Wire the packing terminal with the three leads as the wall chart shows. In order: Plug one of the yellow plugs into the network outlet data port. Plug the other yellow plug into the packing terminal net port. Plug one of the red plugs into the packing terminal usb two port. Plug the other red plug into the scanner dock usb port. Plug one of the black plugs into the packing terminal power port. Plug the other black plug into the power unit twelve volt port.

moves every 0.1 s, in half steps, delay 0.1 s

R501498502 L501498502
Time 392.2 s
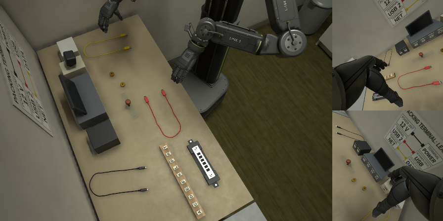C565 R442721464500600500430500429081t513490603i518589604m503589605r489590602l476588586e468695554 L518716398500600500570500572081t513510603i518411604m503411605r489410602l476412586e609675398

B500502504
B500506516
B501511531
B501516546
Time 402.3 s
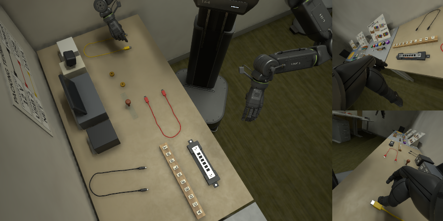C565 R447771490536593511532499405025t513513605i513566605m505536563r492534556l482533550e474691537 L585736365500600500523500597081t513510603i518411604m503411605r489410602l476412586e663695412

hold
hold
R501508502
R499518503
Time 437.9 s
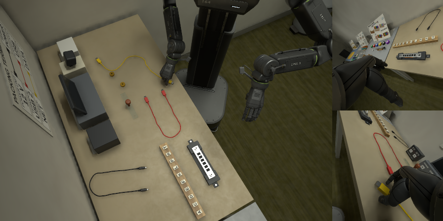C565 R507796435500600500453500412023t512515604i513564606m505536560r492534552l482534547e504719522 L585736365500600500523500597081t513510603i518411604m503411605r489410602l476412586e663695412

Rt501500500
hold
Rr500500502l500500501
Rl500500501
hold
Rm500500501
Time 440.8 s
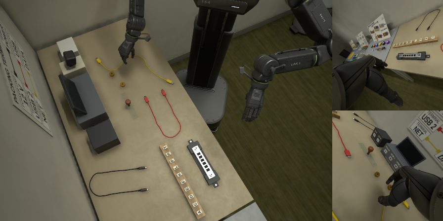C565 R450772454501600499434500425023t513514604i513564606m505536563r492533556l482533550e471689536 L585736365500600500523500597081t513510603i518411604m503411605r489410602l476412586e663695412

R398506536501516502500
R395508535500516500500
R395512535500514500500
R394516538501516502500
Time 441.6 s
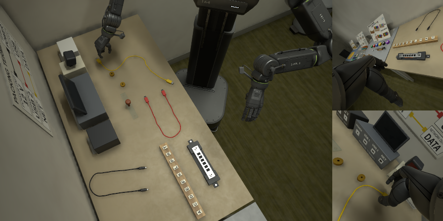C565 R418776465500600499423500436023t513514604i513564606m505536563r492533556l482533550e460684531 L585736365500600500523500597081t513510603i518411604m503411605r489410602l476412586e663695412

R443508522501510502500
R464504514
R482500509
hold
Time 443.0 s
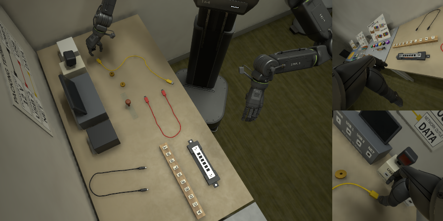C565 R409778468500600500420500440023t513514604i513564606m505536563r492533556l482533550e458683529 L585736365500600500523500597081t513510603i518411604m503411605r489410602l476412586e663695412

Rt500499500i500502500
Rt500494501i501508501m499501509
Rt500485501i504517501m498512529
Rt500479499i505520499m499537539
Rt500481498i505516498m501549531
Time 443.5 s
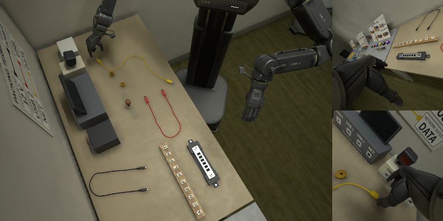C565 R409778468500600500420500440051t513501605i516580607m504548592r492533556l482533550e458683529 L585736365500600500523500597081t513510603i518411604m503411605r489410602l476412586e663695412

Ri504509498m501535514
Rm501522502
hold
hold
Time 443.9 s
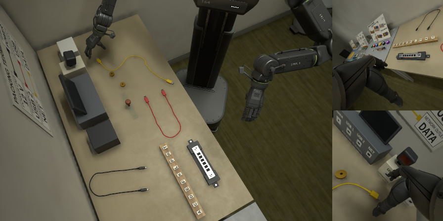C565 R409778468500600500420500440081t513489603i520589604m505588606r492533556l482533550e458683529 L585736365500600500523500597081t513510603i518411604m503411605r489410602l476412586e663695412

R501504502500498500500t500510501i500495501m500493499
R498512501500496500500t500516501i500489501m500488499
R497522502500494500500t500515501i500487501m500489500
R496532500500492500500t500512500i500489500m500489500
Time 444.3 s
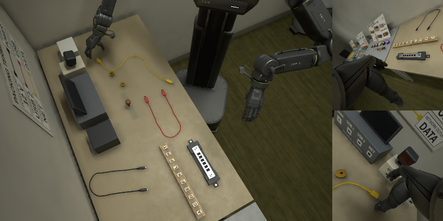C565 R409779468500600500421500439063t513503604i520578606m505579605r492533556l482533550e457684528 L585736365500600500523500597081t513510603i518411604m503411605r489410602l476412586e663695412

R497540502500492500500t500511500i500489500m500488500
R497544502500492500500t500506500i500489500m500488500
R498546501500494500500t500505500i500496500m500495500
R501548502i500496500m500496500
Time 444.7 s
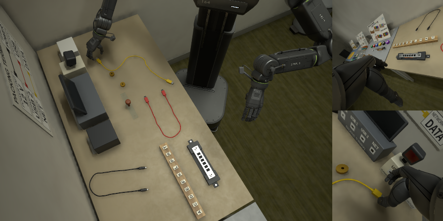C565 R408786468500600500423500436041t513512605i520566606m505566605r492533556l482533550e457688524 L585736365500600500523500597081t513510603i518411604m503411605r489410602l476412586e663695412

R501546502t500506499r500500499
R503544501t500501500r500501500
R503536501t500506499i500496499m500497499r500500499
R500528500t500498500i500500499m501500500r500500501
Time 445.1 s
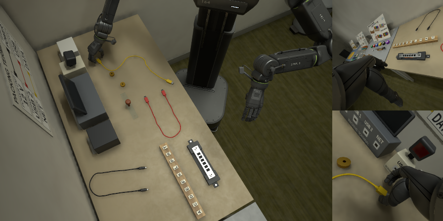C565 R408793468500600500424500435035t513516604i520564605m505563605r492534555l482533550e458694521 L585736365500600500523500597081t513510603i518411604m503411605r489410602l476412586e663695412

hold
R501508502
hold
Rr500500499
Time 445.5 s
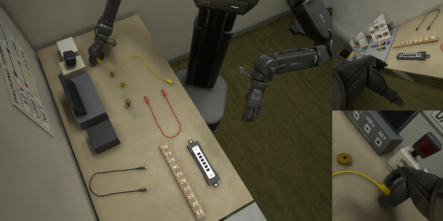C565 R408795468500600500424500435037t513515604i520564605m506564605r492534556l482533550e458696520 L585736365500600500523500597081t513510603i518411604m503411605r489410602l476412586e663695412

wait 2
Rt500504500i500496500m500495500
hold
Rt500504500m500495500
Rt500503500i500497500m500495500
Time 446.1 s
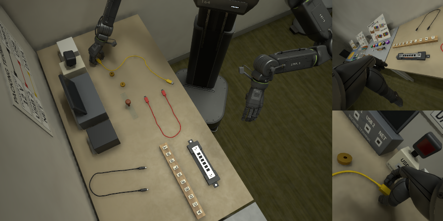C565 R408795468500600500424500435030t513518604i520561605m506560605r492534555l482533550e458696520 L585736365500600500523500597081t513510603i518411604m503411605r489410602l476412586e663695412

Rt500503500i500497500m500495500
Rt500503500i500497500m500495500
Rt500503500i500497500m500495500
Rt500503500i500497501m500495500
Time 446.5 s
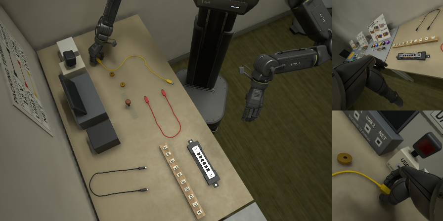C565 R408795468500600500424500435022t513521604i520558605m506554605r492534555l482533550e458696520 L585736365500600500523500597081t513510603i518411604m503411605r489410602l476412586e663695412

Rt500503500i500497501m500495500
Rt500504500i500496500m500495500
Rt500499500i500494500m500499500
Ri500494500
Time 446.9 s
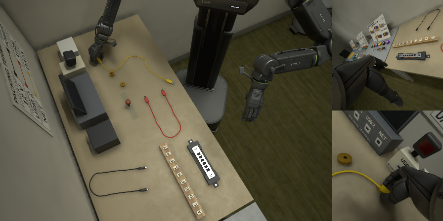C565 R408795468500600500424500435016t513523604i520554605m506550606r492534555l482533550e458696520 L585736365500600500523500597081t513510603i518411604m503411605r489410602l476412586e663695412

Ri500495500
Ri500494500
Rt500505499i500498499m499497499
Rt501514497i499495498m499494497r500500499l500500499
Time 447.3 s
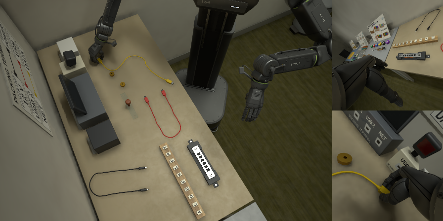C565 R408795468500600500424500435015t513521604i520548606m506550606r492534555l482533550e458696520 L585736365500600500523500597081t513510603i518411604m503411605r489410602l476412586e663695412

Rt502522493i498492496m499490495r500500497l500500498
Rt502523492i498489495m499490495l501500498
Rm499489495l501500498
R502496503500496500500r500500498l501500498
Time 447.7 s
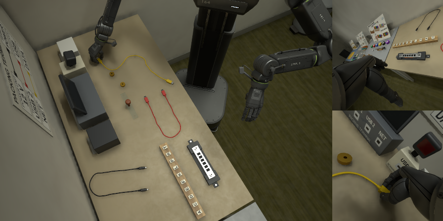C565 R408795468500600500424500435012t512524604i520548605m504548605r492534553l483533548e458696520 L585736365500600500523500597081t513510603i518411604m503411605r489410602l476412586e663695412

R503494505500492500500r500500498l500500498
R508486509500484500500i497489496r500500498l500500498
R511478514498476501500
R512474521500470500500r500500498l500501498
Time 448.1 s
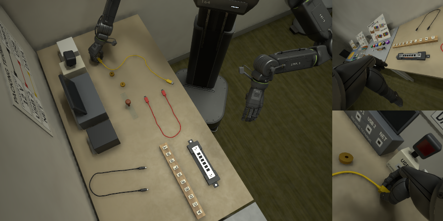C565 R408794469500600500427500431012t512524604i520548605m504548605r492533551l483533545e457693521 L585736365500600500523500597081t513510603i518411604m503411605r489410602l476412586e663695412

R514478524500464500500
R513484525500460500500
R514492527499458498500i498488495r500501499l500501499
R511496526499456498500
